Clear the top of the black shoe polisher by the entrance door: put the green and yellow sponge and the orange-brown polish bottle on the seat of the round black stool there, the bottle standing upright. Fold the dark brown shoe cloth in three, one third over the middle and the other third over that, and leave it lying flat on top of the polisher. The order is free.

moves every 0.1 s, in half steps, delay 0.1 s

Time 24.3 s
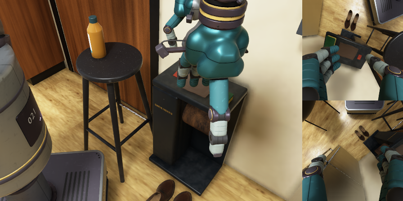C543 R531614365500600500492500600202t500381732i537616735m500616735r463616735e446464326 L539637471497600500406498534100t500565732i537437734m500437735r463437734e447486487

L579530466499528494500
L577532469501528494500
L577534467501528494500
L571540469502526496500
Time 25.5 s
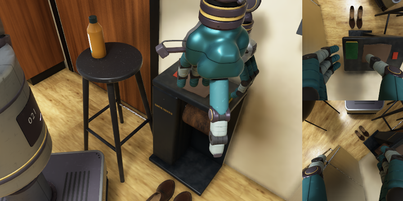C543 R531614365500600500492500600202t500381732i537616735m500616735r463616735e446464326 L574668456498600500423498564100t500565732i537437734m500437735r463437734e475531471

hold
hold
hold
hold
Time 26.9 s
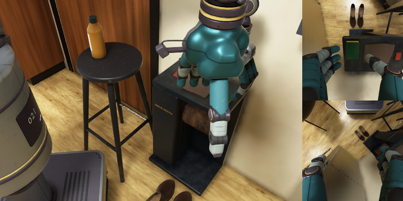C543 R531614365500600500492500600202t500381732i537616735m500616735r463616735e446464326 L575671457500600500423500564093t500562732i537441734m500441735r463441734e476533471

L498530498t500493499i500503500m500503499r500503500
L498534500t500499500i500501500m500501500r500501500
L498538498500502500500t500496500i500503500m500503500r500503500
L498538498t500502500i500500501m500500501r500501500
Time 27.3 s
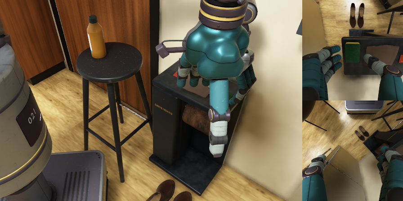C543 R531614365500600500492500600202t500381732i537616735m500616735r463616735e446464326 L575678456499600500423499564087t500558731i537443735m500443734r463443734e477538470

L498532498i500499500m500499500e504542500
L498526500t500502500i500499500m500499500r500499500
L500518500
L498514498
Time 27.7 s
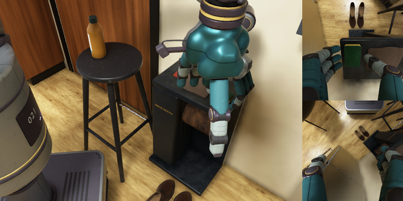C543 R531614365500600500492500600202t500381732i537616735m500616735r463616735e447464326 L575685456499600500424499565088t500559731i537443735m500443735r463444734e478545470

hold
L498498500500500498500
hold
L498496500
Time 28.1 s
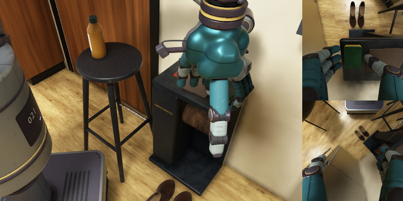C543 R531614365500600500492500600202t500381732i537616735m500616735r463616735e447464326 L575687456499600500424499565088t500559732i537443735m500443735r463443734e478546470

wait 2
Lt500495500i500506500m500506500r500505500
Lt500489500i500511500m500511500r500511500
Lt500488500i500512500m500512500r500512500
Lt500488500i500512500m500513500r500512500
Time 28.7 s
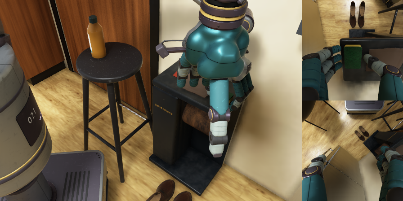C543 R531614365500600500492500600202t500381732i537616735m500616735r463616735e447464326 L575687456500600500424500565080t500555732i537448735m500448735r463447735e478546470

Lt500488500i500513500m500513500r500512500
Lt500488500i500513500m500513500r500512500
Lt500488500i500513500m500513500r500512500
Lt500498499i500502499m500503499r500501499
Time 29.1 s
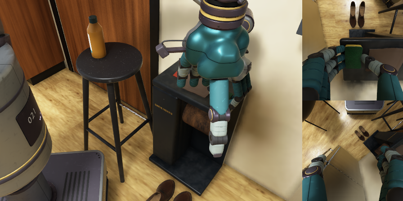C543 R531614365500600500492500600202t500381732i537616735m500616735r463616735e447464326 L575687456500600500424500565054t500543732i537462735m500461735r463461735e478546470

Lt500494498i500504498m500504498r500503499
Lt500491498i500505498m500506498r500504499
Lt500489498i500507499r500506499
Lm500507499
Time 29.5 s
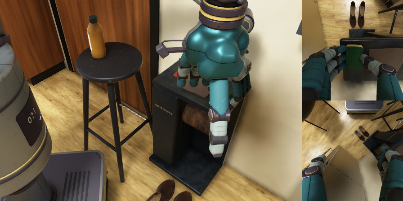C543 R531614365500600500492500600202t500381732i537616735m500616735r463616735e447464326 L575687456500600500424500565046t500539732i537467734m500466735r463465734e478546470

Lr500504499
hold
hold
Lt500493498
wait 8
L498484500
L498470500
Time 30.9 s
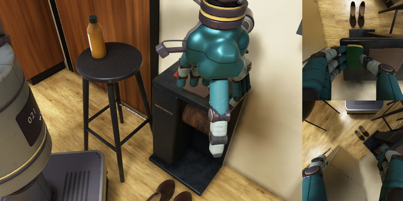C543 R531614365500600500492500600202t500381732i537616735m500616735r463616735e447464326 L575687456500600500424500565041t500537731i537469734m500468735r463467734e478546470

L498448500
L496436500
L488426503
L477426507498502502500
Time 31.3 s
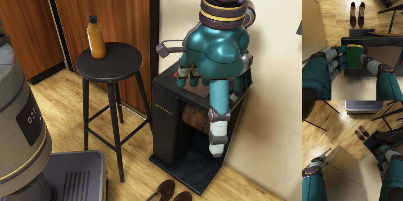C543 R531614365500600500492500600202t500381732i537616735m500616735r463616735e447464326 L575679456500600500424500565041t500537731i537469734m500468735r463467734e477539471

L459434515498506502500
L444444521500510502500
L433452526500512502500
L429456527498514502500
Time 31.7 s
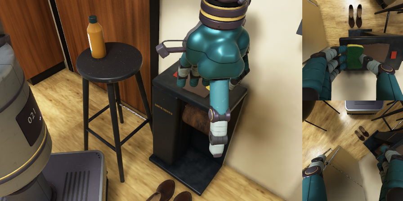C543 R531614365499600500492500600202t500381732i537616735m500616735r463616735e447464326 L568666459501600500426500568041t500537731i537469734m500468735r463467734e471523477

L427458529498514504500
L425460527498512504500
L423464529498512504500
L421472532498514504500
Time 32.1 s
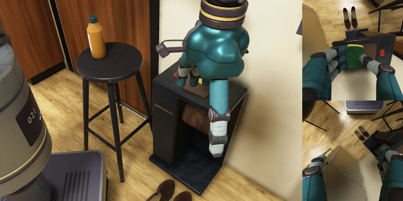C543 R531614365499600500492500600202t500381732i537616735m500616735r463616735e447464326 L554658465502600500433501574041t500537731i537469734m500468735r463467734e462507486

L419480532499514506500e462472539
L419488532501514506500e462478539
L417494534500516504500e462480537
L415498532498516504500
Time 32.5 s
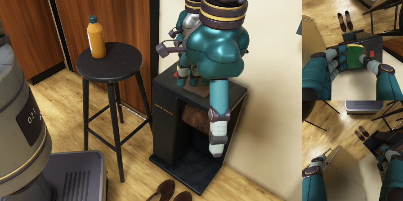C543 R531614365499600500492500600202t500381732i537616735m500616735r463616735e447464326 L537654471501600500441501581041t500537731i537469734m500468735r463467734e451496494

L413498534498516504500
L417498532500516504500
L419498532500516504500
L417496532500516504500
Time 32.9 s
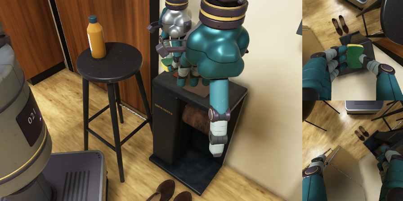C543 R531614365499600500492500600202t500381732i537616735m500616735r463616735e447464326 L520654479501600500451501587041t500537731i537469734m500468735r463467734e441489500

L417496534500516504500
L417496532498516502500
L417496530498516502500
L417496532500516502500
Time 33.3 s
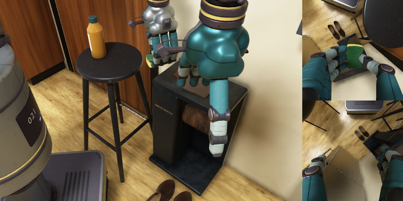C543 R531614365499600500492500600202t500381732i537616735m500616735r463616735e447464326 L502654486501600500463501593041t500537731i537469734m500468735r463467734e429481506

L417498530500516504500
L417498530500516504500
L417498532500514504500
L417496532500514502500
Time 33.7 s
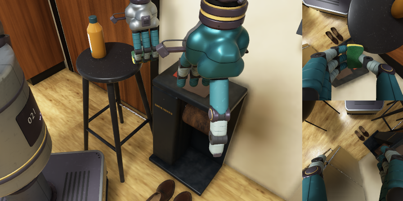C543 R531614365499600500492500600202t500381732i537616735m500616735r463616735e447464326 L487654492501600500474500596041t500537731i537469734m500468735r463467734e421477509

L417496530500516502500
L417496530500516502500
L421502530500516504500
L431512526500514502500
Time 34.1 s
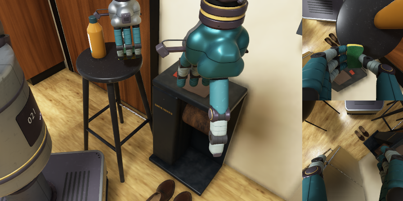C543 R531614365499600500492500600202t500381732i537616735m500616735r463616735e447465326 L470654499501600500485500599041t500537731i537469734m500468735r463467734e411472511

L454530518500508502500e501520522
L479542507
L494542501
L498530498
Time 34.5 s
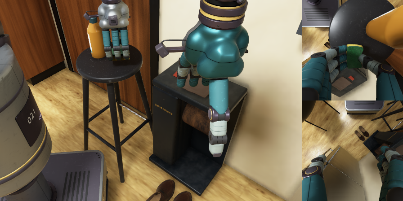C543 R531614365500600500492500600202t500381732i537616735m500616735r463616735e447464326 L460660503501600500492500600041t500537731i537469734m500468735r463467734e409474515

L498512498
hold
hold
hold
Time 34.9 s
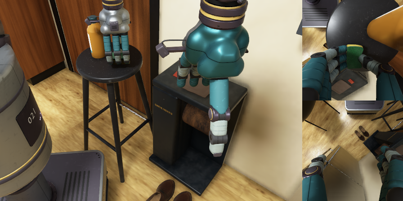C543 R531614365500600500492500600202t500381732i537616735m500616735r463616735e447464326 L460664503500600500491500600041t500537731i537469734m500468735r463467734e412477515

hold
hold
L500498496
hold
L500496496
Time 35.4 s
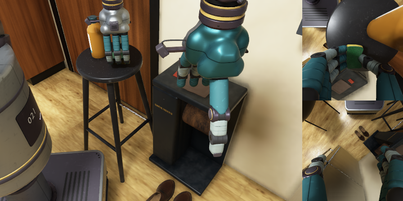C543 R531614365500600500492500600202t500381732i537616735m500616735r463616735e447464326 L460665503500600500491500600041t500537731i537469734m500468735r463467734e413477515

hold
hold
hold
L498498498
L498500498
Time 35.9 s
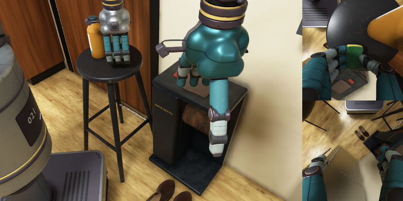C543 R531614365500600500492500600202t500381732i537616735m500616735r463616735e447464326 L460664503500600500491500600041t500537731i537469734m500468735r463467734e413477515

L498502498
L500502498
L500502498
L500502498
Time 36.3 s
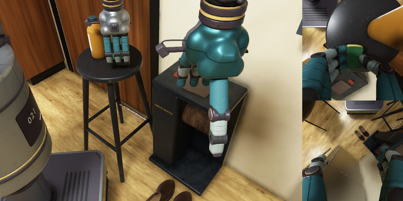C543 R531614365500600500492500600202t500381732i537616735m500616735r463616735e447464326 L460666503500600500491500600041t500537731i537469734m500468735r463467734e413478515

L498502498
L500502498
L500502498
L498502498
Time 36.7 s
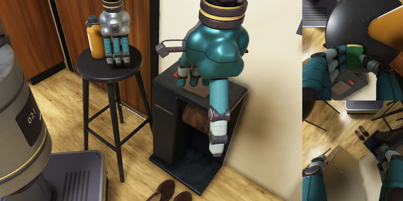C543 R531614365500600500492500600202t500381732i537616735m500616735r463616735e447464326 L460667503500600500491500600041t500537731i537469734m500468735r463467734e415478516

L498502498
L498504498
hold
L498494498
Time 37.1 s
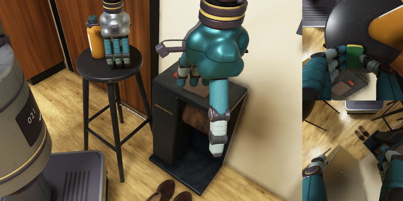C543 R531614365500600500492500600202t500381732i537616735m500616735r463616735e447464326 L460668503500600500491500600041t500536731i537469734m500468735r463467734e415479516

hold
hold
hold
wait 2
Lt500495499i500502499m500503499r500502500
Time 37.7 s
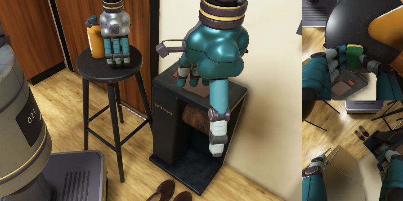C543 R531614365500600500492500600202t500381732i537616735m500616735r463616735e447464326 L460667503500600500491500600041t500536731i537469734m500468735r463467734e415479515

Lt500503500i500494500m500495500r500495500
Lt500514500i500483500m500485500r500485500
Lt500518500i500480500m500481499r500481500
Lt500516500i500483500m500484499r500484500
Lt500509500i500492500m500491500r500492500
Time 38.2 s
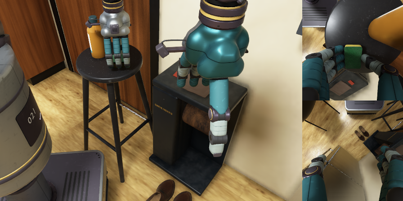C543 R531614365500600500492500600202t500381732i537616735m500616735r463616735e447464326 L460667503500600500491500600075t500552732i537449735m500450734r463449734e415479515

Lt500503500m500497500
hold
Lm500501500
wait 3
R501496492 L498484498t500496500i500504500m500504500r500504500
R506494485 L500470498t500497500i500501500m500501500r500501500
R513494476 L500450498t500498500i500502500m500502500r500502500
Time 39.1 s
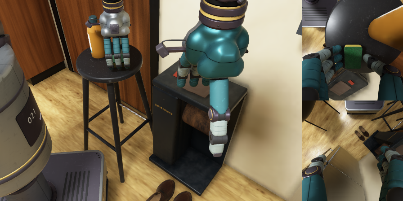C543 R532614364500600500492500600202t500381732i537616735m500616735r463616735e447465326 L460666503500600500491500600077t500554732i537448735m500449734r463448734e413477515

R517494470 L502438496t500499500i500501500
R520492463 L511436495t500496500i500503500m500502500r500502500
R523490459 L525444491498498502500t500499500i500501500m500501500r500501500
R527490458 L547466488498496502500t500496500i500502500m500502500r500502500
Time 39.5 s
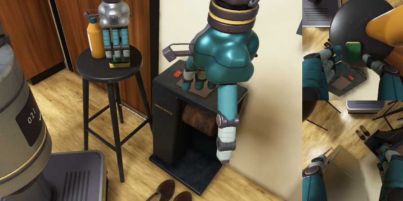C543 R535613359499600500492500600202t500381732i537616735m500616735r463616735e448466324 L461656503501600501491499600075t500553732i537450735m500450734r463449734e407471513

R528492460 L565486486498494502500t500501500i500501500m500501500r500501500
R528492460 L581504484500494502500
R525492459 L586510482500494500500t500501500
R523490459 L586510480500494498500
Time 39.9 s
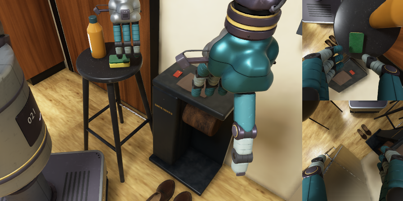C543 R541612351499600500491500600202t500381732i537616735m500616735r463616735e449468321 L474652500499600500488500599072t500551732i537451735m500451734r463451734e411473512

R523490459 L582510482502492498500
R520492463 L582512482502488498500
R518494468 L585516484502482498500
R515494476 L585518484502476498500e561546491
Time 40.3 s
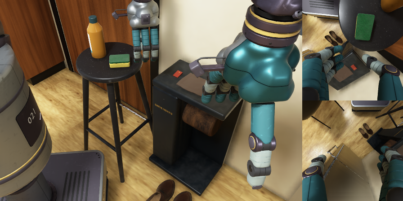C543 R546610343499600500491500600202t500381732i537616735m500616735r463616735e451470318 L491655496498600500481500598073t500552732i537451735m500451734r463451734e424482512

R510494483 L585518484502474496500
R503494492 L583520484502472496500
L583520486502472496500
R498496498 L583520484502472496500
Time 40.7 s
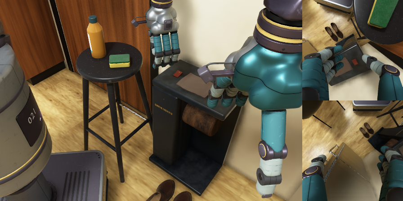C543 R549610339499600500492500600202t500381732i537616735m500616735r463616735e452471317 L509660493497600500463499593073t500552732i537451735m500451734r463451734e436491509

L583520484502470496500
L583520484504470496500
L583520484504472496500
L583520484502472496500
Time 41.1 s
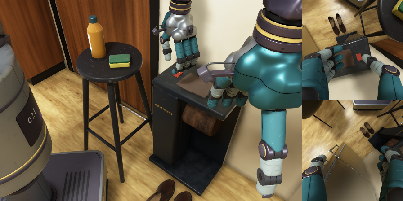C543 R549610339500600500492500600202t500381732i537616735m500616735r463616735e451471317 L527665490497600499444499583073t500552732i537451735m500451734r463451734e448501504

L579522487502472496500
L571534490502476496500
L557546491502482496500
L541556493502488496500
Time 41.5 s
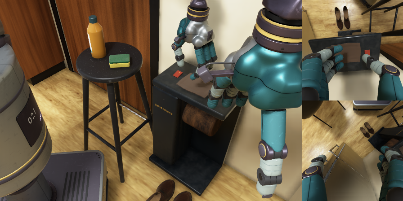C543 R549610339500600500492500600202t500381732i537616735m500616735r463616735e451471317 L543670487497600499429498570073t500552732i537451735m500451734r463451734e459513497

L526556497503492494500
L516546498503494494500
L510530501
L504514502
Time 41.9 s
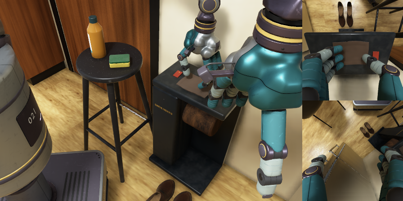C543 R549610339500600500492500600202t500381732i537616735m500616735r463616735e451471317 L550682485497600500424498565073t500552732i537451735m500451734r463451734e465525493

hold
hold
L498494500500500498500
L498496498
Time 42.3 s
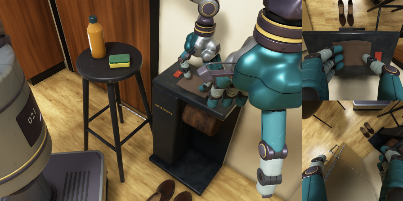C543 R549610339500600500492500600202t500381732i537616735m500616735r463616735e451471317 L551684486499600500423499564073t500552732i537451735m500451734r463451734e465526493

L498500498
L498502498
L498502500
L498502500
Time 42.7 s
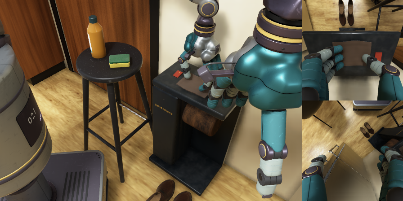C543 R549610339500600500492500600202t500381732i537616735m500616735r463616735e451471317 L551685485499600500423499564073t500552732i537451735m500451734r463451734e465526493

L498502500
L498502500
L498502500e502518504
L498502498
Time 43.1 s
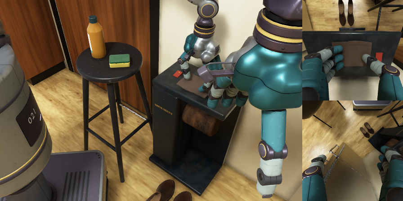C543 R549610339500600500492500600202t500381732i537616735m500616735r463616735e451471317 L551686486499600500423499564073t500552732i537451735m500451734r463451734e465527494

L498502498
L498502500
L498502500
L498502500
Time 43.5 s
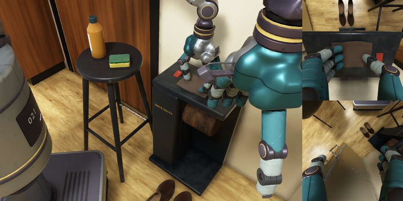C543 R549610339500600500492500600202t500381732i537616735m500616735r463616735e451471317 L551688485499600500423499564073t500552732i537451735m500451734r463451734e466528494

L500502500
L498502500
L498504500i500499500
L498496500m500499500
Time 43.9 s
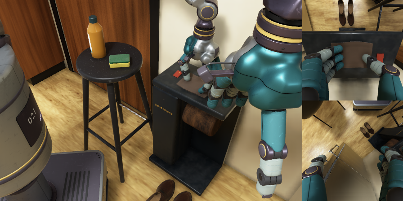C543 R549610339500600500492500600202t500381732i537616735m500616735r463616735e451471317 L551688485499600500423499564072t500552732i537451735m500451734r463451734e466529494

hold
hold
hold
hold
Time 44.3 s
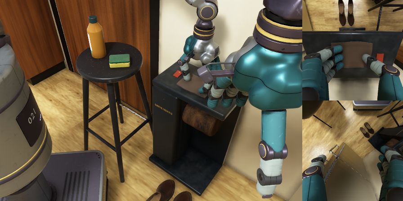C543 R549610339500600500492500600202t500381732i537616735m500616735r463616735e451471317 L551688486499600500423500564073t500552732i537451734m500451734r463451734e466529494

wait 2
L498498500
L498500500
Lt500501500
L498500498
L498500498500502500500m500500501r500500501
L500500496500506500500
L502500496500512500500
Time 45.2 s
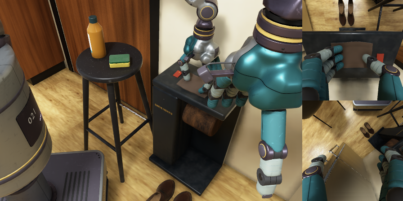C543 R549610339500600500492500600202t500381732i537616735m500616735r463616735e451471317 L551688485499600500424500565073t500552732i537451734m500451734r463451734e466529494

L503500494500516500500r500499500
L505500491500520500500m500499500
L507500489500522500500
L507500489500524502500
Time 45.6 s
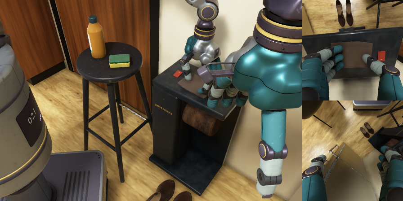C543 R549610339500600500492500600202t500381732i537616735m500616735r463616735e451471317 L552688485500600500431500572073t500552732i537451734m500451735r463451735e466530494

L505502489502524502500
L505502489502524500500r500499500
L505500487500524500500t500499500m500498500r500498500
L505500489500524500500
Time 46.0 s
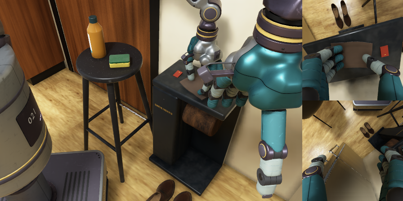C543 R549610339500600500492500600202t500381732i537616735m500616735r463616735e451471317 L554688483499600500444499583073t500552732i537451734m500451735r463452734e467532494

L507500489500524500500
L507500489500524500500
L505500487500522500500
L505500489500520500500
